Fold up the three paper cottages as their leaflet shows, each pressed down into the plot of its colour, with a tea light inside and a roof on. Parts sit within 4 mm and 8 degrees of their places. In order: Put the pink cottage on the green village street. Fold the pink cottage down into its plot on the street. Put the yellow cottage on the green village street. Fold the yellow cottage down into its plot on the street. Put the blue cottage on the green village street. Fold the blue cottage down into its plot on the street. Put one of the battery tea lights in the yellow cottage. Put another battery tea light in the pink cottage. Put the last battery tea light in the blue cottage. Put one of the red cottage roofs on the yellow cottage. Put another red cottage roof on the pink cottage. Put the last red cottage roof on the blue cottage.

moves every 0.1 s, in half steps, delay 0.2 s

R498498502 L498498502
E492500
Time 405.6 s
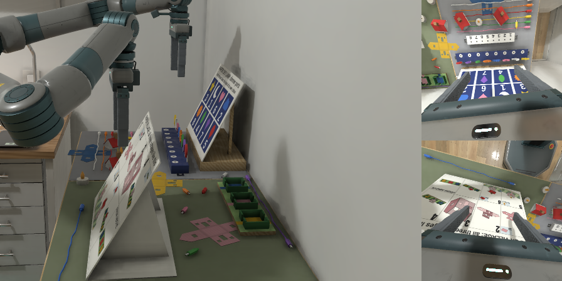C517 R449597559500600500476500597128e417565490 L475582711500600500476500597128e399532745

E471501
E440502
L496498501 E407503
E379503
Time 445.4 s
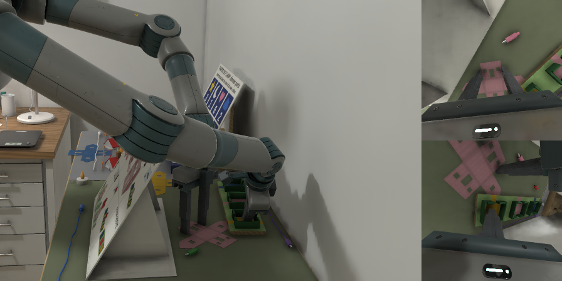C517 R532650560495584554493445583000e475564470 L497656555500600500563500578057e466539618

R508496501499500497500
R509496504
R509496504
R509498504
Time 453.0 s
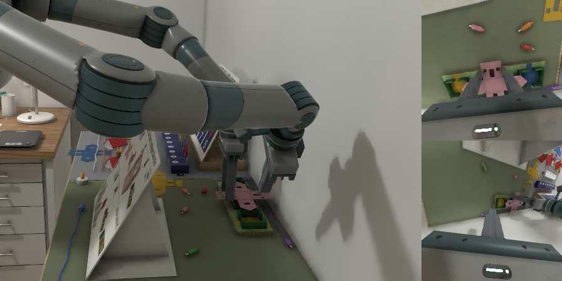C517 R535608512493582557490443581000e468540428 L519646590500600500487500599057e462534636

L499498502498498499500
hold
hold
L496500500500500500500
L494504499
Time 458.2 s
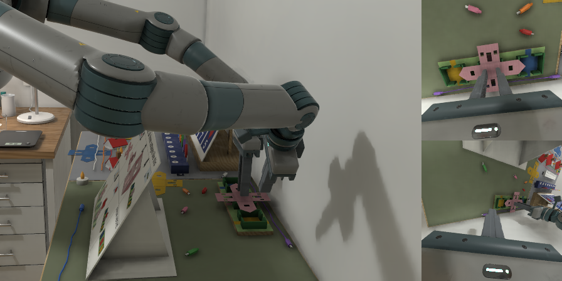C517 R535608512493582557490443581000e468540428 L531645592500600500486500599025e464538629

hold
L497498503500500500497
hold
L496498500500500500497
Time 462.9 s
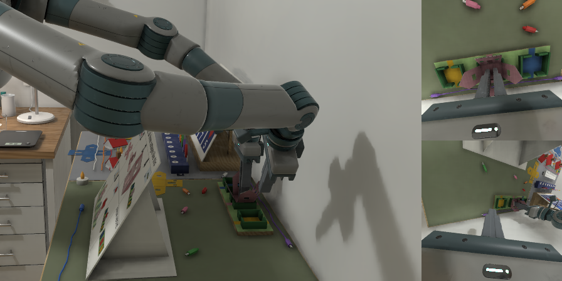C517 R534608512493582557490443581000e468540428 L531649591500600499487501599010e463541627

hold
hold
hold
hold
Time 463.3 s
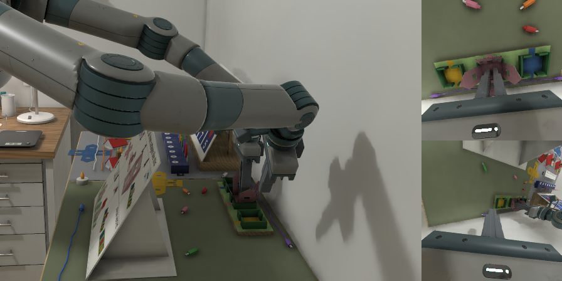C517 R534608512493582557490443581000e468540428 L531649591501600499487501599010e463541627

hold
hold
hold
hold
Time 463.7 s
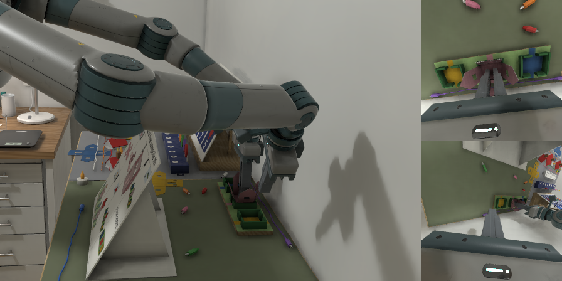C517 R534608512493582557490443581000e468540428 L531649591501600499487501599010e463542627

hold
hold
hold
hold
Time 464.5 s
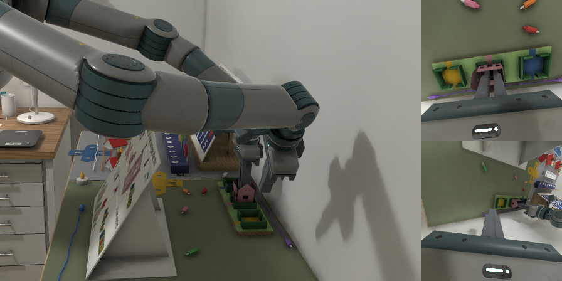C517 R535608512493582557490443581000e468540428 L531651592500600499486501599010e463542627

hold
L497502501
L497504501
L496506498
L498506499
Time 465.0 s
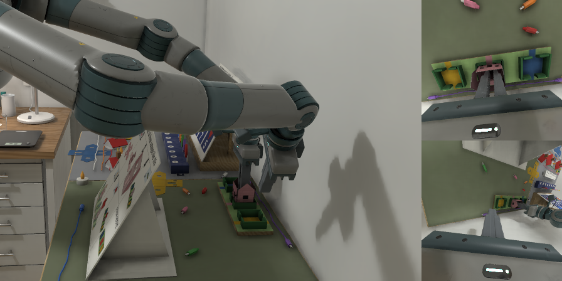C517 R535608512493582557490443581000e468540428 L531651592500600500486500599010e463542627

L498506499
L497504501
L497504501
L496506500
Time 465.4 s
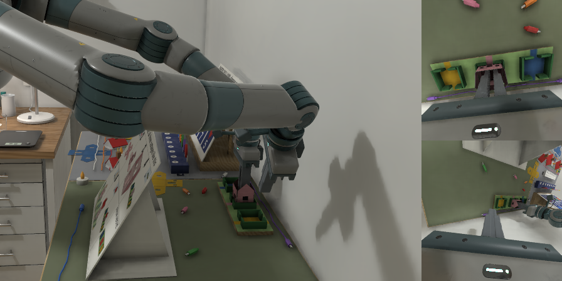C517 R535608512493582557490443581000e468540428 L531652592500600500486500599010e463544626

L496508500
L496510500
hold
hold
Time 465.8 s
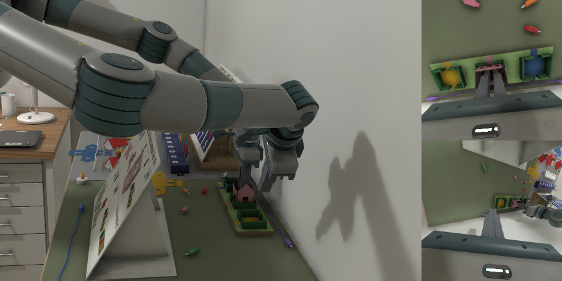C517 R534608512493582557490443581000e468540428 L531652592500600500486500599010e463544625

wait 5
L496502500
L496492500
L496474500
L497454501
L497434503
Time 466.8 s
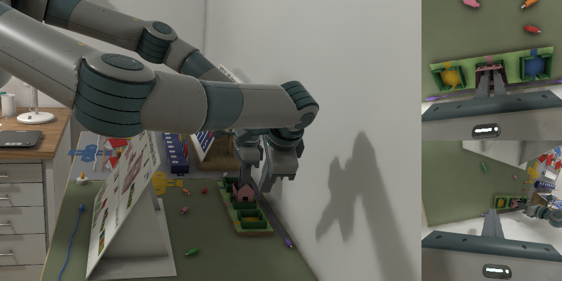C517 R535608512493582557490443581000e468540428 L531652592500600500486500599010e463544625

L495424502500502500500
L495418502
L493416501
L483424510
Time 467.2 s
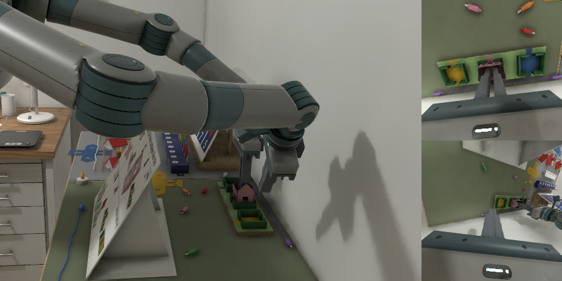C517 R535608512493582557490443581000e468540427 L531644592500600500486500599010e464537630

L471434518
L460448522
L454462526
L460474522
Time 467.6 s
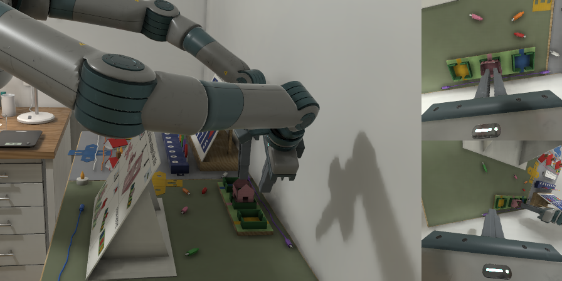C517 R535608512493582557490443581000e468540428 L529632592500600500487500599010e463528636

L469482517
L481490509
L487494505
hold
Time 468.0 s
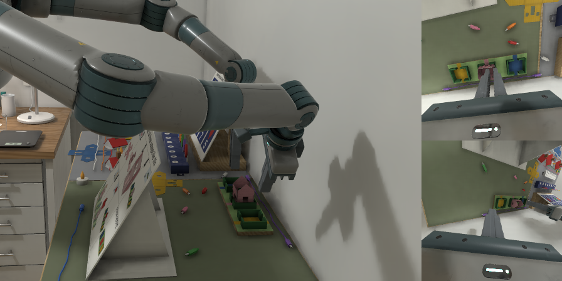C517 R535608512493582557490443581000e468540428 L523627596500600500487500599010e461523644

hold
hold
hold
L492498509500500500503
L483498519500500500510e495494511
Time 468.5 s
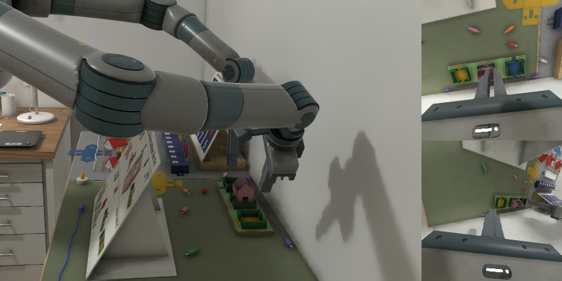C517 R535608512493582557490443581000e468540428 L522626596500600500487500599010e461522645

L468500534
L454500546500502500509
L439500561
L428498571500502500510
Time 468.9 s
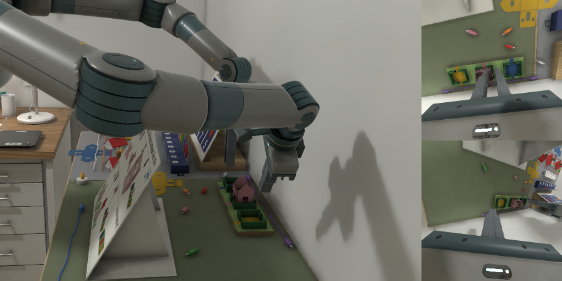C517 R535608512493582557490443581000e468540428 L519626599500600500487500599029e460521648

L423496578500502500500
L420496579500502500510
L419498576500502500500
L415502570500502500505
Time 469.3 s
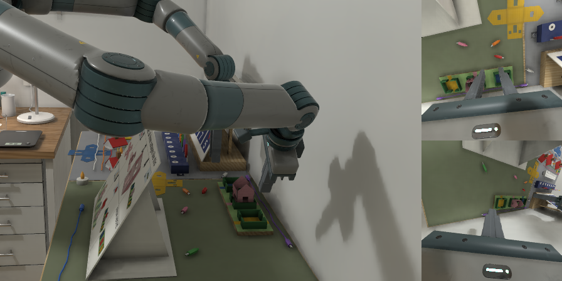C517 R535608512493582557490443581000e468540428 L508626611500600500488500599049e453518660

Re506502507 L409508561e446490566
L401510549499504502504
L397512536
L394514529501504503505
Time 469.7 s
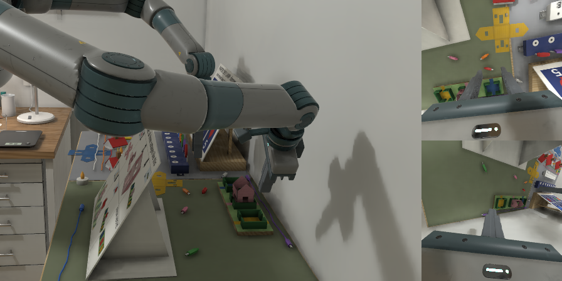C517 R535608512493582557490443581000e468540428 L494627622501600500490500599058e443516674

L390518523
L388518522500504500505
L391518521500504500500e436526553
L395520522
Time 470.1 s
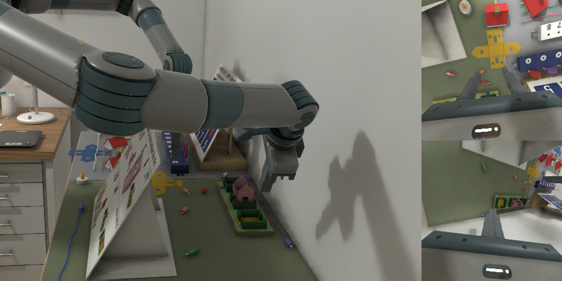C517 R535608512493582557490443581000e468540428 L478629627500600500492500600068e434516683

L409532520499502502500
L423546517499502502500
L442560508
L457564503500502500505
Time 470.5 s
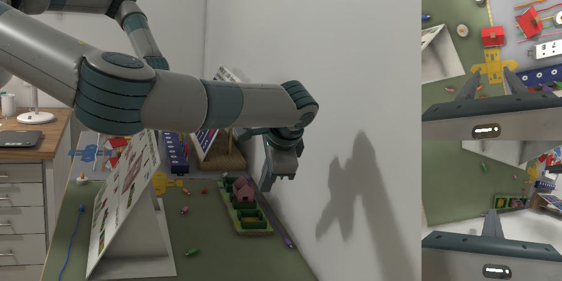C517 R534608512493582557490443581000e468540428 L461634630501600500493500600068e424520691

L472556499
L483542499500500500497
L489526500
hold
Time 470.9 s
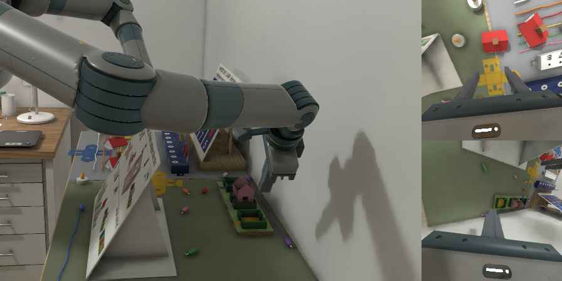C517 R535608512493582557490443581000e468540428 L455644631500600500494500600073e421526692

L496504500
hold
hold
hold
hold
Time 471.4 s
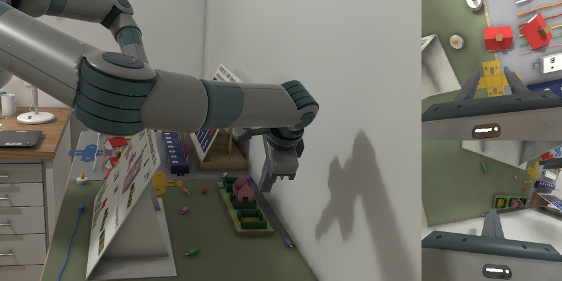C517 R535608512493582557490443581000e468540428 L454646631500600500494500600070e421529692

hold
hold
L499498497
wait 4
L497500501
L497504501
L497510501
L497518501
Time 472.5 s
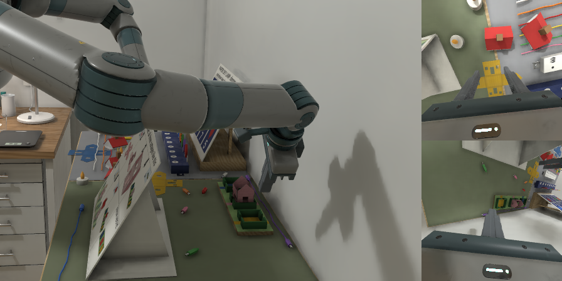C517 R535608512493582557490443581000e468540428 L454646631500600500494500600070e421529692

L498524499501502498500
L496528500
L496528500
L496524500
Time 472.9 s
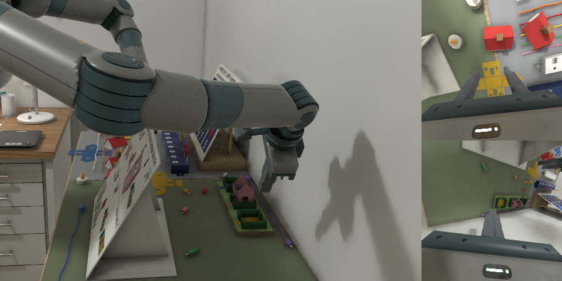C517 R535608512493582557490443581000e468540428 L454649631500600500494500600070e422530691

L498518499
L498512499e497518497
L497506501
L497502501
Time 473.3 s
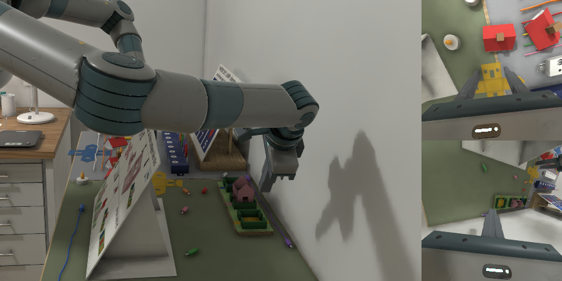C517 R535608512493582557490443581000e468540428 L454653631500600500495500600070e422533691

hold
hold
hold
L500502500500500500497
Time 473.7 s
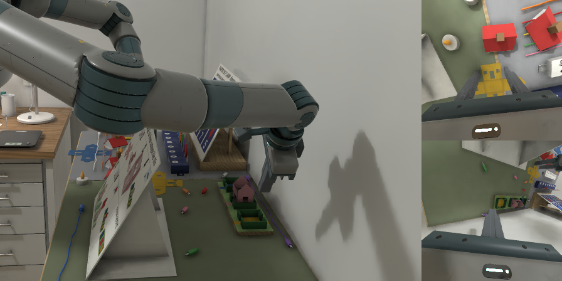C517 R535608512493582557490443581000e468540428 L454654631500600500495500600070e421535691

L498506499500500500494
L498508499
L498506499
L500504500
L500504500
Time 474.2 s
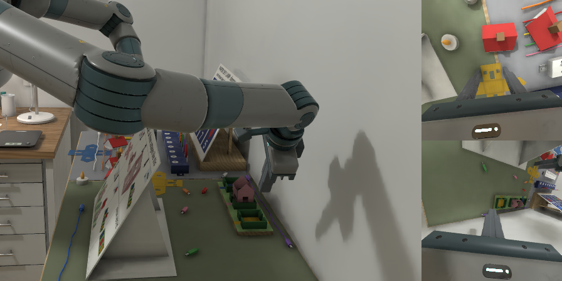C517 R535608512493582557490443581000e468540428 L454655631500600500495500600064e421535690

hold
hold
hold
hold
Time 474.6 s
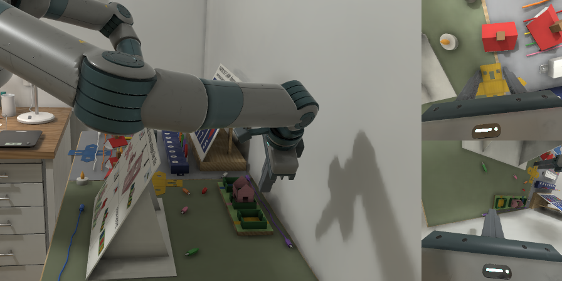C517 R535608512493582557490443581000e468540428 L454656631500600500495500600064e421536690

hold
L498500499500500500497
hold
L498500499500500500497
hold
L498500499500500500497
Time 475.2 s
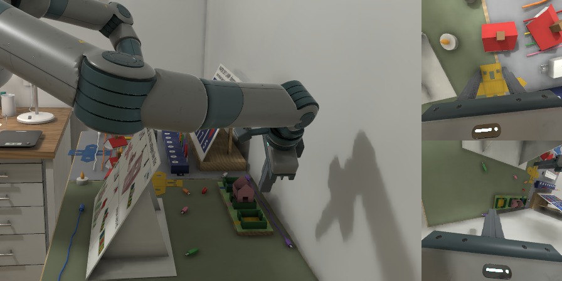C517 R535608512493582557490443581000e468540428 L454656631500600500495500600058e421536690

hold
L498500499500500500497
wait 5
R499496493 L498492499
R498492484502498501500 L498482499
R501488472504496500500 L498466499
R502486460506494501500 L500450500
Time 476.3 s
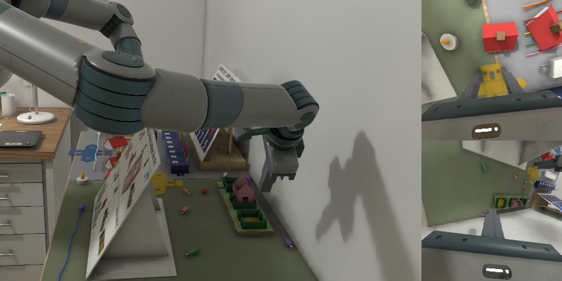C517 R535608512493582557490443581000e468540428 L454656631500600500495500600057e422536690

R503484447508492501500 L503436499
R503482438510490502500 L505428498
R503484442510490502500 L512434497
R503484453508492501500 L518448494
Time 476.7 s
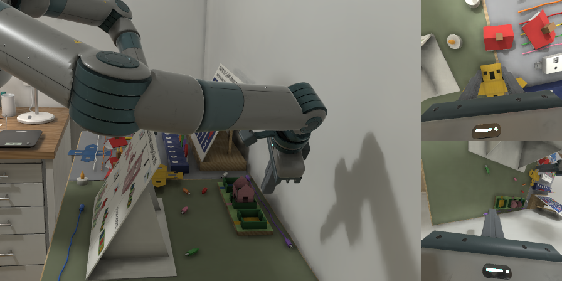C517 R535606505491580559487440579000e467540426 L454648631500600500495500600057e420532692

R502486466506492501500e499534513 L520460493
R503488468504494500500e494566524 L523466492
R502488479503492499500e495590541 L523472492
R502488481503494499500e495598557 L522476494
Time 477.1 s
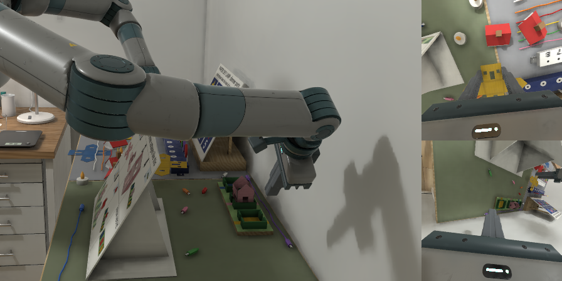C517 R536603497487577563484436575000e465541425 L457639630500600500495500600057e420527693

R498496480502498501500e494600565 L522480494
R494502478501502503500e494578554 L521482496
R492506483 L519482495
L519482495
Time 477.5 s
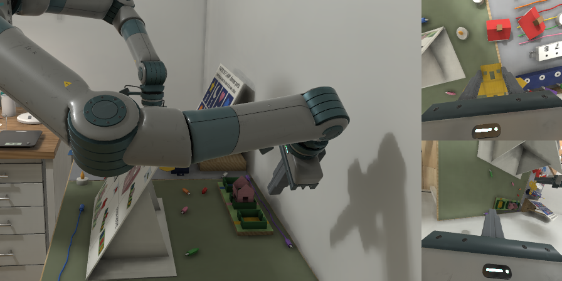C517 R537602494486576564481435573000e464556431 L461635629500600500495500600057e422525692

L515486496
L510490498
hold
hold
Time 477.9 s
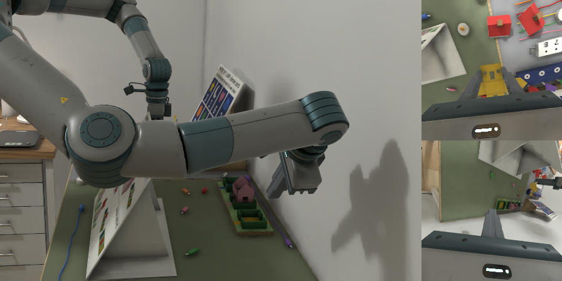C517 R536603492486576564483435574000e463562434 L464633628500600500495500600057e424523691

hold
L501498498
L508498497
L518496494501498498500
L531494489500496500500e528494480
